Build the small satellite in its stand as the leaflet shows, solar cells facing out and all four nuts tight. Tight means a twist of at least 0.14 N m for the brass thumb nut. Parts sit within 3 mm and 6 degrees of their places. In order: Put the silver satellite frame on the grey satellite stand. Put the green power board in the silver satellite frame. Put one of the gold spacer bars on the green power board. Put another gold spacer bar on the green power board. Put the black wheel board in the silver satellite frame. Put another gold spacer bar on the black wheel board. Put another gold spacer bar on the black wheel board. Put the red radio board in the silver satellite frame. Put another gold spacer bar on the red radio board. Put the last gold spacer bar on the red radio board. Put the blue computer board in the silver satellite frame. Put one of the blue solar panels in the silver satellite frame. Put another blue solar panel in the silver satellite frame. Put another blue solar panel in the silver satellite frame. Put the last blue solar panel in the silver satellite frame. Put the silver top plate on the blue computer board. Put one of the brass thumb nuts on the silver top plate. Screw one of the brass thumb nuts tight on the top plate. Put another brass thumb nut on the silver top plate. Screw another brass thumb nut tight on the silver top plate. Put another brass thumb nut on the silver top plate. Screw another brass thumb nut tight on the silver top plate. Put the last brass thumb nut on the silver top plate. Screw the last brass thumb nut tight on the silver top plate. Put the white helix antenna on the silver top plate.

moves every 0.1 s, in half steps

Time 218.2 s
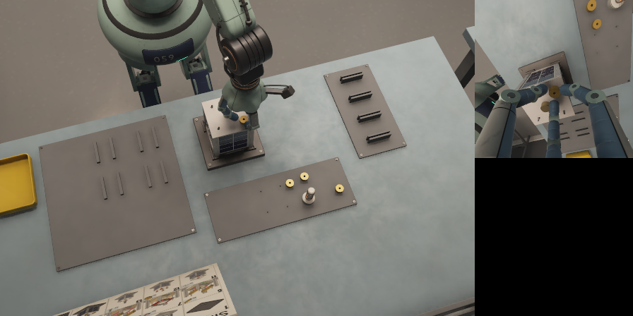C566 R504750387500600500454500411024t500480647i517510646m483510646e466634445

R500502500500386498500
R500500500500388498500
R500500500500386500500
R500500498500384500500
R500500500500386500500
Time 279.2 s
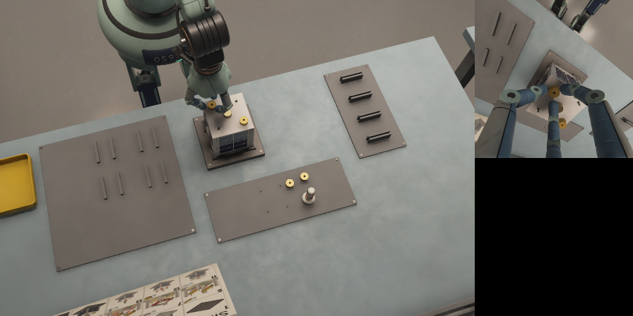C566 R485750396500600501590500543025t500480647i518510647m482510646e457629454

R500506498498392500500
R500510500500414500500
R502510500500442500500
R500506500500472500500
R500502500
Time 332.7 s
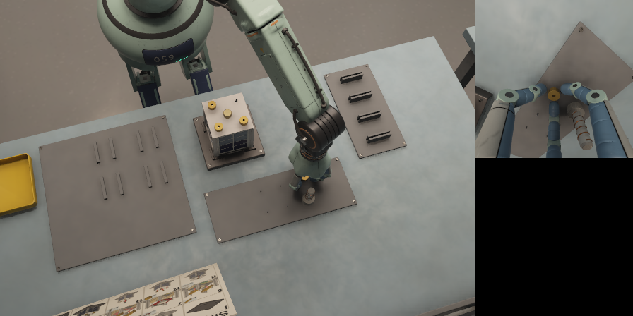C566 R541781363500600499536500407025t500479646i517510647m482511647e494670418

R500500502t500504500i495497500m504497500
Rt500504500i495497500m504497500
R500500500t500504500i495497500m504498500
Rt500502500i499500499m504498500
Rt500503499i495497497m504498498
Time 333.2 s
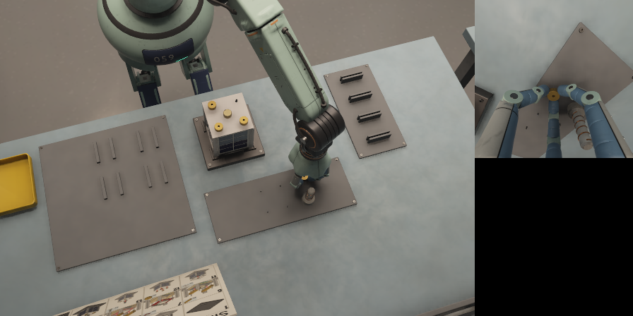C566 R541781363500600499536499407017t500483647i514508647m486508647e494669418

Rt500507497i489494494m509495495
Rt500508496i488493494m510494494
hold
hold
R500498500m510496495
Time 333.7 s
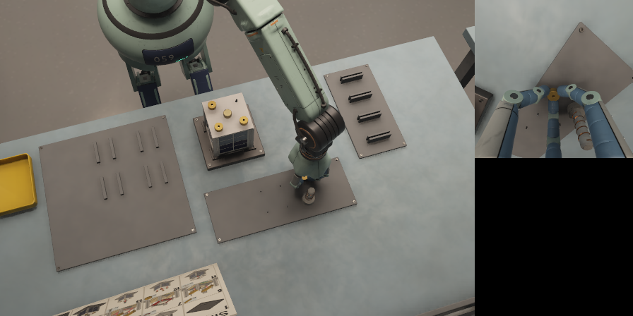C566 R541781363500600499536500407014t500484646i513507647m487507646e494670418

hold
hold
hold
R498478502500496500500
R493456505500490500500
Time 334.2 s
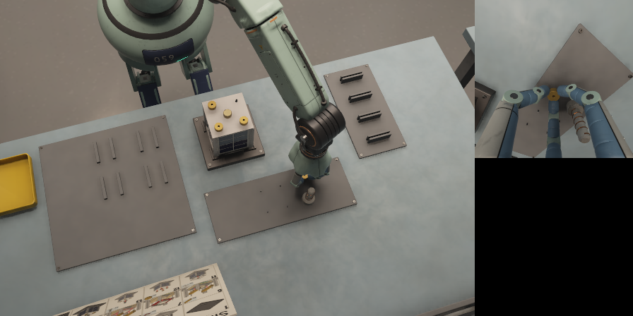C566 R541777363500600499538499407014t500484646i513507647m487507646e494668419

R485438513500470500500
R477430522502448502500
R469432530502428502500t500508496i488493493
R464440537502414500500t500509496i487492493m512494494
R462444537502410500500t500510495i485491491m513493492
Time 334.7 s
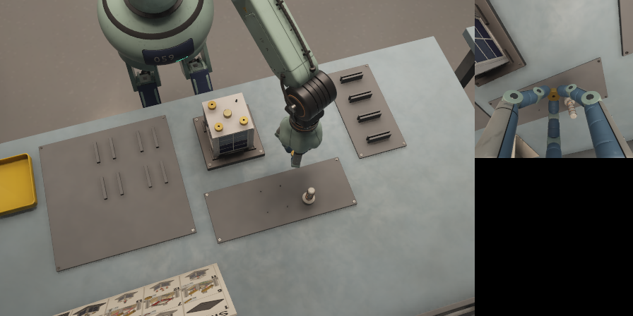C566 R533760371500600500585500447014t500484646i513507647m487507646e486654427

R460446537502408502500m514493492
R459450539502408502500i484491491
R461452541502406500500t500510495
R461456539502404500500
R459462539500402502500
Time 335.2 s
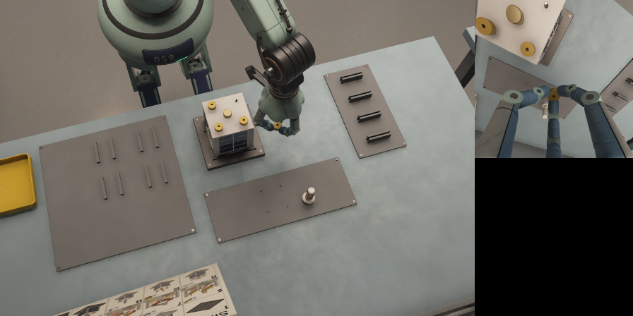C566 R522747382500600500594500533014t500484646i513507647m487507646e476640438

R457474538500402502500
R455486540502400500500
R453496541502398500500
R453500539502398502500
R453502537502402502500
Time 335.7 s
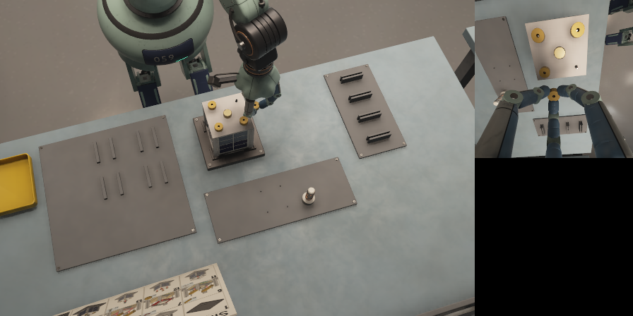C566 R509744393500600500527500596014t500484646i513507647m487507646e466633448

R456504536502404500500
R462506533502414500500
R469508530500430500500
R477512522500450500500
R485516513500468502500
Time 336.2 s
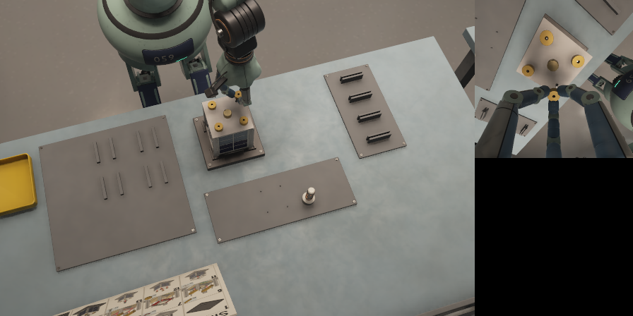C566 R501747401500600500463500593014t500484646i513507647m487507646e461629455

R495512505502484502500t500508496i486492492m511496494
Rt500507497i489493494m509497496
R500500500500500500500
hold
hold
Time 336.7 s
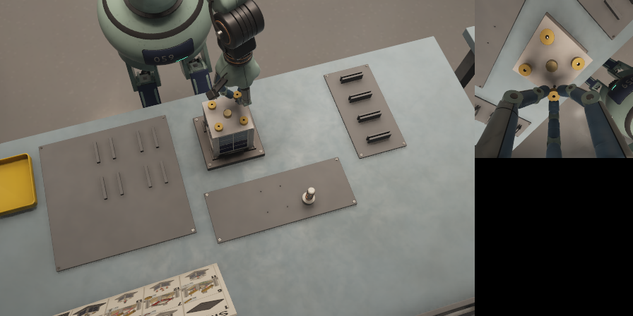C566 R500748401499600500459499591014t500484646i513507647m487508646e461629454

R498500500
R496502499
R496504499
R498506502
R500508502
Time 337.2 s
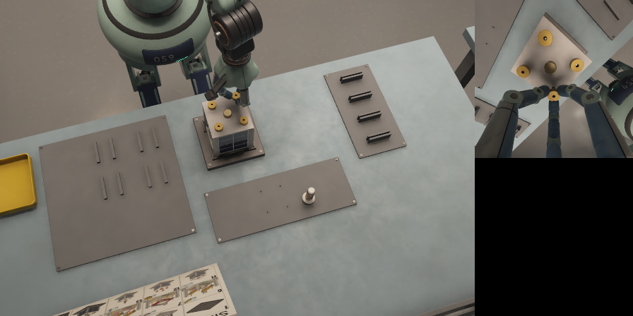C566 R500749401499600500459499591014t500484646i513507647m487508646e461629454

R500508500
R500508498
R498508498
R498508500
R498506502
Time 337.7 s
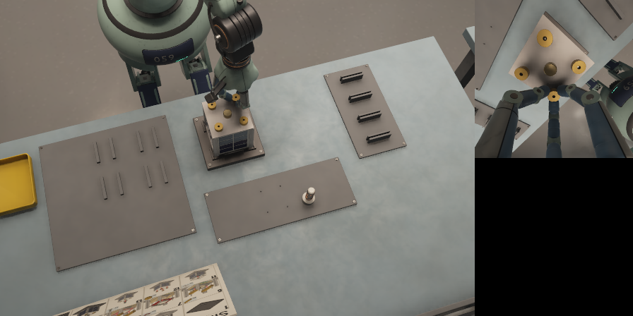C566 R500751401499600500459499591014t500484646i513507647m487508646e462630453

Rt501508496i487493493m511495495
R498502500t501509496i486492492m512494494
Rt501508496i487493493m511495494
Rt501509496i486492492m513494493
R498500500500502500500t501510495i485492491m515493492
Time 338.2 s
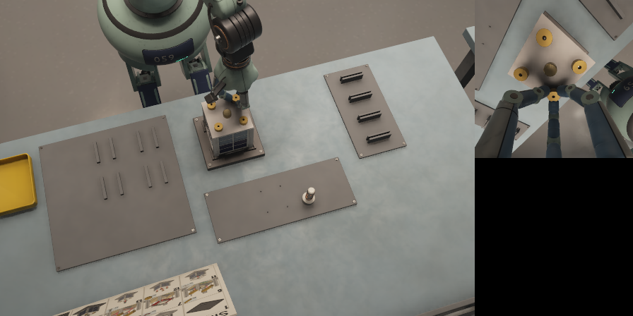C566 R499751401499600500459499591014t500484646i512507646m486508646e462630453

R500500500500516500500
R500500500500534500500
R500500502498566500500m514493492
R500500502498594500500
R500498502500606500500
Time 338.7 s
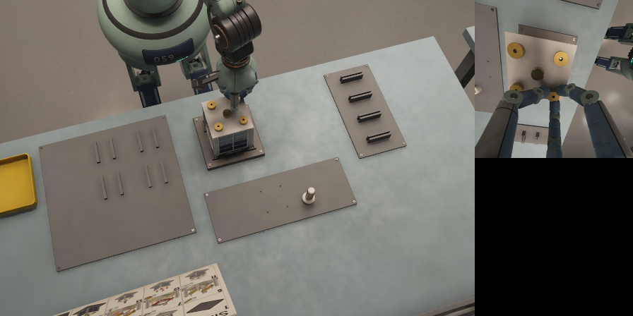C566 R499752401500600500516500599013t500485646i513504646m488509646e462630453

R502498500500608500500i484495492m513491492
R502498500500610500500
R502498502500608500500t501510495i483496492m512490492
R502498502500610500500
R502498500500608500500
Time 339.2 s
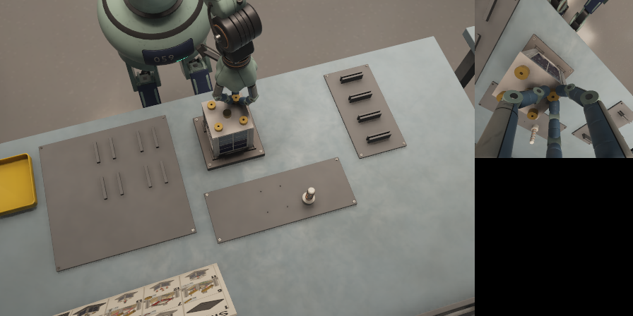C566 R500752401500600500593500536013t500484646i512505646m487508646e462630453

R502498500500610500500t501510495i484497492m513490492
R502498500500608500500
R502498500500610500500
R502498500500606500500
R502498500500608500500
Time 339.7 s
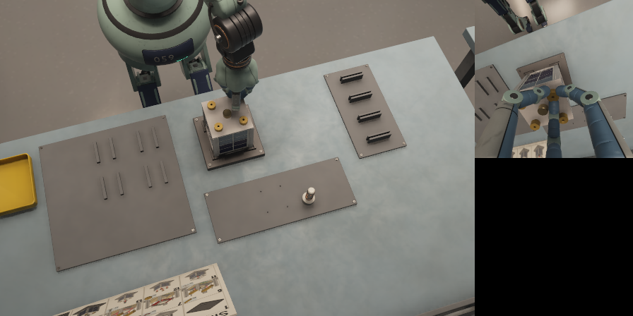C566 R500752401500600500578500438013t500485646i511505646m486508646e462630453

R500498500500608500500
R500498500500608500500
R502498500500612502500
R500498500500612502500
R500498498498608500500i485497492m514489491
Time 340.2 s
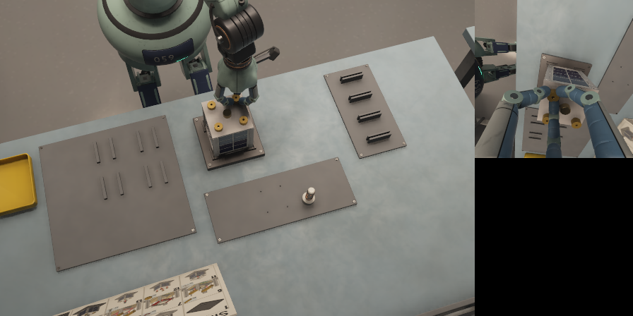C566 R500752401499600500486500401013t500485645i511506646m486508646e463630452

R500498500498608500500
R500500500500608500500
R500500500500610500500
R500500502500610500500
R502500502498608500500
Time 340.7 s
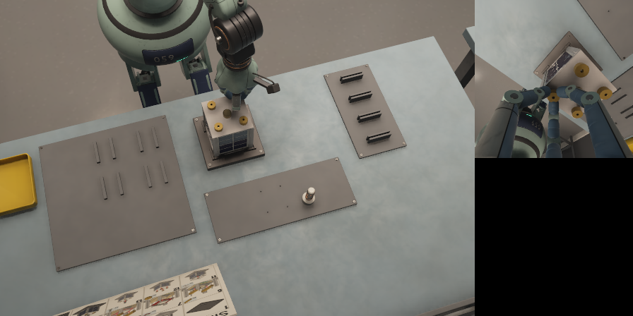C566 R500752401500600500408500461013t500486645i511507646m485508646e462630452

R502500502498608500500
R500500502500610500500
R500500502500610500500
R500500502500602500500
R500500502500590500500
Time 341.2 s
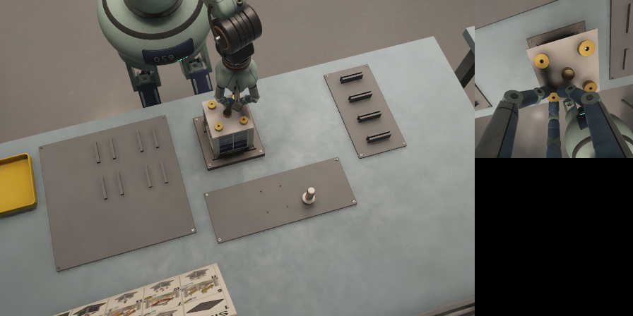C566 R500752401500600500417500556013t500486645i511507646m486508646e462630452

R502500502500556500500
hold
Rt500508496m515488490
hold
Rt500506497i488497494m512491493
R504498503500498500500t500502499i496499498m504497498
R504498503500494500500t500499500i501501500m499501500
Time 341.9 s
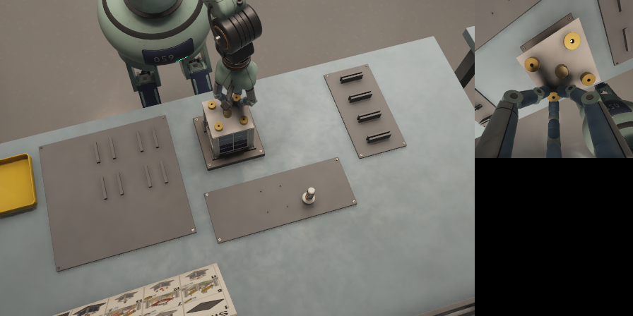C566 R500752401500600500427500569014t500485645i512507646m486508646e462630453

R504496503500482500500t500497500i502502500m497502500
R504492503500466500500m497501500
R502492502500434500500i500501499
R500492500500402500500t500501500
R500494498500390500500t500501500
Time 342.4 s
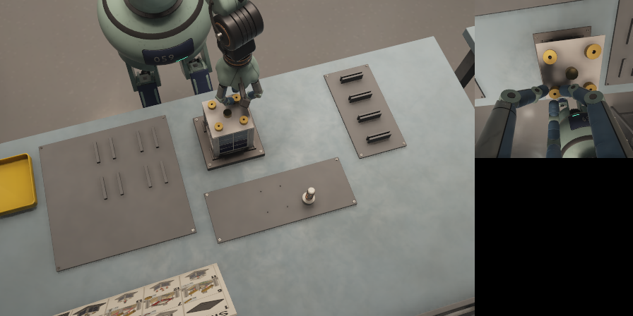C566 R500750401500600500403500525021t500482645i515510646m483510646e462630454

R500496498502388500500
R500498500502386500500t500499500i503501500
R500500500500388500500t500497501
R500502500500386500500
R498502500502386500500
